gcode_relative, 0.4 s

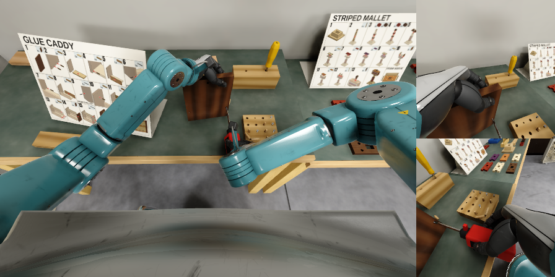R 386 -92 862, 62 37 -70, 11 -92 -39, 36, tips 16 20 124, 20 71 126, 4 71 125. L 544 -47 986, 1 -67 -74, -100 -4 2, 11, tips 17 -35 124, 20 -62 125, 4 -61 125. Base. Head 0 62. Camera 111 1 1409, 47 0 -88, 0 -100 0

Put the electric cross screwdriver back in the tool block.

T1 G91 G1 X0.5 Y-0.2 Z-0.4 A16.7 B2.0 C0.4 S21.2
T1 M100 (thumb) -1.8 0.2 0.0
T2 G91 G1 X0.0 Y0.0 Z0.0 A0.0 B0.0 C0.0 S0.0
